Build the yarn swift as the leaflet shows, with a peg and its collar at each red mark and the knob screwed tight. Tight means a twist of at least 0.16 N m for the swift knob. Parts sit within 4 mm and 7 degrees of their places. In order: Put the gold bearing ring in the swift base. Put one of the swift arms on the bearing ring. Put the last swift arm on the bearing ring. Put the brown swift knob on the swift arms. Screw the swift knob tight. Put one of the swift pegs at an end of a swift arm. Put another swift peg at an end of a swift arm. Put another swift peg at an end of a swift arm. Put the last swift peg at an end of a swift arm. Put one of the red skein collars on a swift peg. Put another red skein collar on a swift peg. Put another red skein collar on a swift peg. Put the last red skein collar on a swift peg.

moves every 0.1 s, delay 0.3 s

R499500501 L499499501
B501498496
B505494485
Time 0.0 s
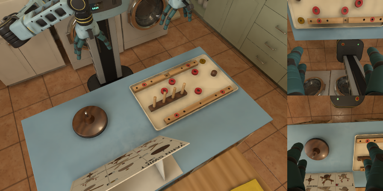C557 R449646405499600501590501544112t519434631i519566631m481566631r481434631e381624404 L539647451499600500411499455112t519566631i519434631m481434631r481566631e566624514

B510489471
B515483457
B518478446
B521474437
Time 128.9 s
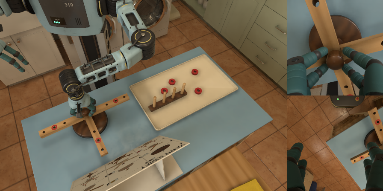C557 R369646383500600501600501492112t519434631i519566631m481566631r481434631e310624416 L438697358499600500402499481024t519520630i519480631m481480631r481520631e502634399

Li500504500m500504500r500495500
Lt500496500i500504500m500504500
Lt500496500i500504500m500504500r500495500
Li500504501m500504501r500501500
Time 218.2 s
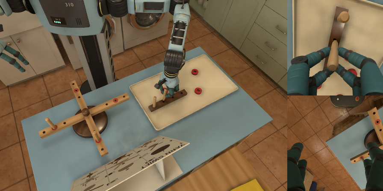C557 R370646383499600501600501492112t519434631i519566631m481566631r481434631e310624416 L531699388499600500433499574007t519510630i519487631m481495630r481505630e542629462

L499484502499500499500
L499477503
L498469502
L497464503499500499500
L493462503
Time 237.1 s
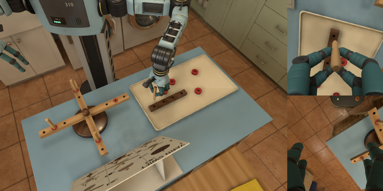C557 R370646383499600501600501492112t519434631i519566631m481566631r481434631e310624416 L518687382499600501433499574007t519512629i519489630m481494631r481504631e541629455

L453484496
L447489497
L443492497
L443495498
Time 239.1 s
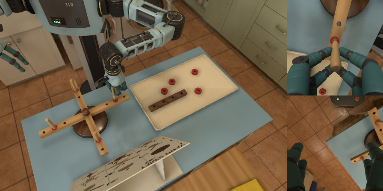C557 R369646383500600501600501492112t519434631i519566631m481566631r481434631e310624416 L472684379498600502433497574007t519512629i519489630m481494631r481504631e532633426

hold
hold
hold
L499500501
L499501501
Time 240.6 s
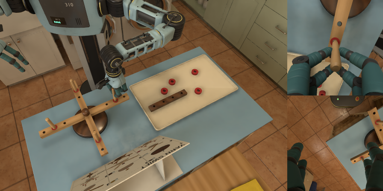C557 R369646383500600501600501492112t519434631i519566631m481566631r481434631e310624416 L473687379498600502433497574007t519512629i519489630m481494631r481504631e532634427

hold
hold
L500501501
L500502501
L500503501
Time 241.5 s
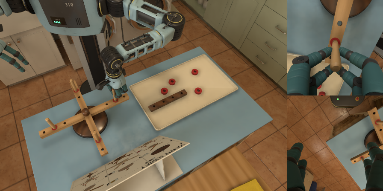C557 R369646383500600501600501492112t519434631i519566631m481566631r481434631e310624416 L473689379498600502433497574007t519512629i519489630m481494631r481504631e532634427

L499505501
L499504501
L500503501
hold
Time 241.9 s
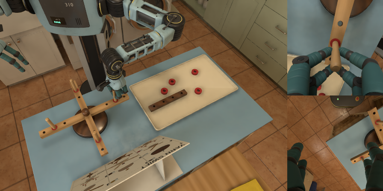C557 R370646383500600501600501492112t519434631i519566631m481566631r481434631e310624416 L473691379498600502433497574007t519512629i519489630m481494631r481504631e532635427

hold
hold
hold
L499500501
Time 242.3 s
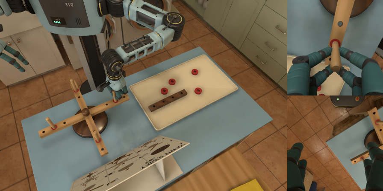C557 R369646383500600501600501492112t519434631i519566631m481566631r481434631e310624416 L473692379498600502433497574007t519512629i519489630m481494631r481504631e532635427

L499499501
L500498501
L500497501t500491496i500517491m500517490r500483490
Lt500499500i500500499m500499500r500499500
Lt500502500i500498500m500498500r500502500
Lt500504500i500496500m500496500r500504500
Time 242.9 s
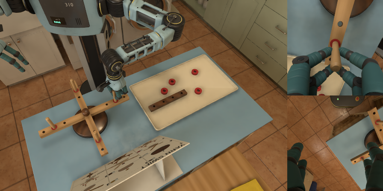C557 R369646383500600501600501492112t519434631i519566631m481566631r481434631e310624416 L473691379498600502433497574007t519512629i519489630m481494631r481504631e532635427

Lt500510500i500491500m500487499r500515499
Lt500513501i500490500m500487500r500515500
Lt500507501i500494500r500513500
Lt500500501
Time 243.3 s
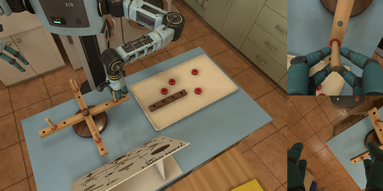C557 R369646383500600501600501492112t519434631i519566631m481566631r481434631e310624416 L473691379498600502433497574016t519517630i519484630m481489631r481509631e532635427

Li500500501
hold
Lm500499500r500501500
hold
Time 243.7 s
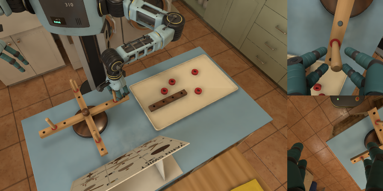C557 R369646383500600501600501492112t519434631i519566631m481566631r481434631e310624416 L473691379498600502433497574028t519523631i519478631m481479631r481521631e532635427

hold
L502499503
L505498506
L509496509
L512494512
L515493514
L515493514
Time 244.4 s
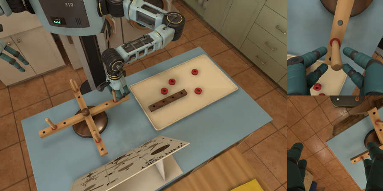C557 R369646383500600501600501492112t519434631i519566631m481566631r481434631e310624416 L474691380498600502433497574027t519522631i519478631m481478631r481522631e533635429

L513494513
L510496510
L506497507
hold
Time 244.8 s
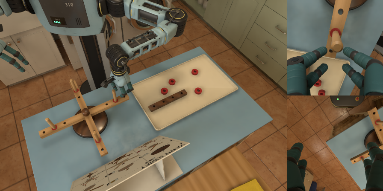C557 R370646383500600501600501492112t519434631i519566631m481566631r481434631e310624416 L478689384498600502433498574027t519522631i519478631m481478631r481522631e536633435

hold
hold
hold
L504500504t500505500i500495500m500495500r500505500
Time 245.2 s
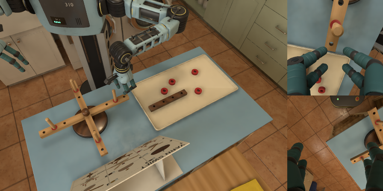C557 R370646383500600501600501492112t519434631i519566631m481566631r481434631e310624416 L480688385498600502433497574027t519522631i519478631m481478631r481522631e537633437

L510500507
L519500513t500505500
L527500518499500499500
L537501524
L544503527
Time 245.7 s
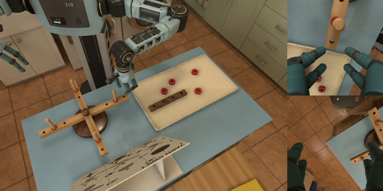C557 R369646383500600501600501492112t519434631i519566631m481566631r481434631e310624416 L483688387498600502433497574036t519526631i519474632m481474631r481526631e538632440

L549506529499500499500
L551510529
L551514530e498488557
L551517530e494490551
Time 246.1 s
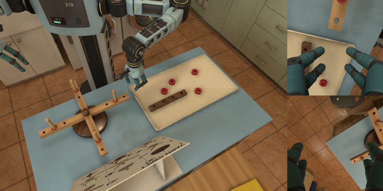C557 R370646383500600501600501492112t519434631i519566631m481566631r481434631e310624416 L496689395499600501433499574038t519527631i519473631m481473631r481527631e541628456

L550519529
L550520528
L550519527
L549519526
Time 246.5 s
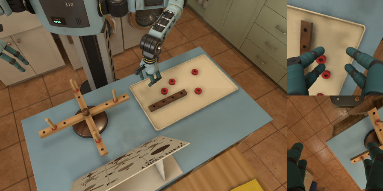C557 R370646383500600501600501492112t519434631i519566631m481566631r481434631e310624416 L513695404499600500433499574038t519527631i519473631m481473631r481527631e540625474

L546519525
L542519524e493497518
L536520521
L529520517
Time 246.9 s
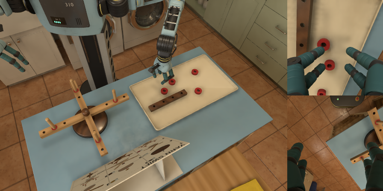C557 R370646383500600501600501492112t519434631i519566631m481566631r481434631e310624416 L528701411499600500433499574038t519527631i519473631m481473631r481527631e537621484

L521520513
L514519509
L508516506
L504514504
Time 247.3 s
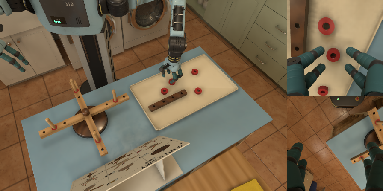C557 R370646383499600501600501492112t519434631i519566631m481566631r481434631e310624416 L539708417499600500433499574038t519527631i519473631m481473631r481527631e536621487

L502510503
L500507502
hold
L499502501
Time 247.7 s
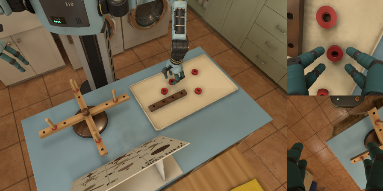C557 R370646383499600501600501492112t519434631i519566631m481566631r481434631e310624416 L541713418499600501433499574038t519527631i519473631m481473631r481527631e536621486

hold
hold
L499499501
hold
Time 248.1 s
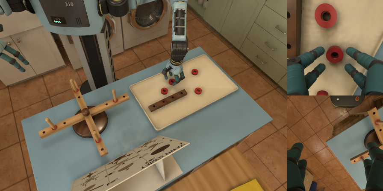C557 R370646383499600501600501492112t519434631i519566631m481566631r481434631e310624416 L541714418500600500433499574038t519527631i519473631m481473631r481527631e537621486

hold
L499500501
L499501501
L499503501
L499505501
L499506501
L500506501
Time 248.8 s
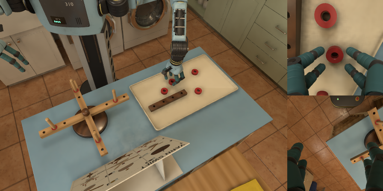C557 R370646383499600501600501492112t519434631i519566631m481566631r481434631e310624416 L541714419500600500433499574038t519527631i519473631m481473631r481527631e537621486

L500506500
L500506501
L500505501
hold
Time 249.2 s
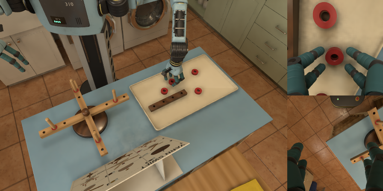C557 R370646383499600501600501492112t519434631i519566631m481566631r481434631e310624416 L541717419499600500433499574038t519527631i519473631m481473631r481527631e537622484

L499502501
hold
L499500501
hold
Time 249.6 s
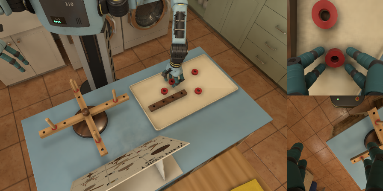C557 R370646383499600501600501492112t519434631i519566631m481566631r481434631e310624416 L542718419499600501433499574038t519527631i519473631m481473631r481527631e537622484

hold
Lt500495500i500506500m500505500r500495500
hold
Li500506500m500505500r500495500
Lt500496500i500506500m500505500r500495500
Lt500496500i500506500m500505500r500495500
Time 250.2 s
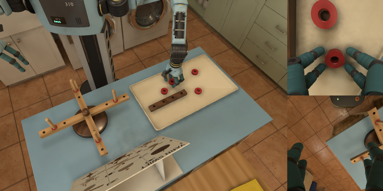C557 R370646383499600501600501492112t519434631i519566631m481566631r481434631e310624416 L541719419500600500433499574034t519525631i519475631m481475631r481525631e537622484

Lt500496500i500506500m500505500r500495500
Lt500496500i500506500m500505500r500495500
Lt500496500i500503499m500505500r500498500
Lt500496500i500500499m500505500r500501500
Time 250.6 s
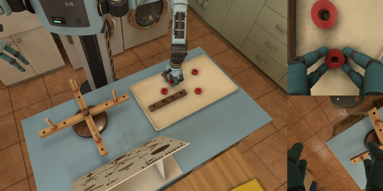C557 R370646383499600501600501492112t519434631i519566631m481566631r481434631e310624416 L541719419500600500433499574022t519520631i519482631m481480631r481520631e537622484

Lt500498499i500506497m500505498r500494498
Lt500494497i500514494m500511495r500486495
Lt500489495i500521491m500518491r500479491
Li500520492m500518492r500480492
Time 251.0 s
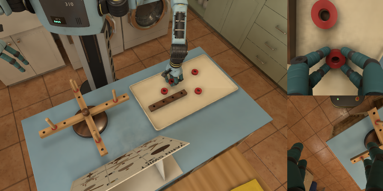C557 R370646383499600501600501492112t519434631i519566631m481566631r481434631e310624416 L541719419500600500433499574017t519517631i519483631m481484632r481519631e537622484

Lr500480492
Lm500516493r500481492
hold
hold
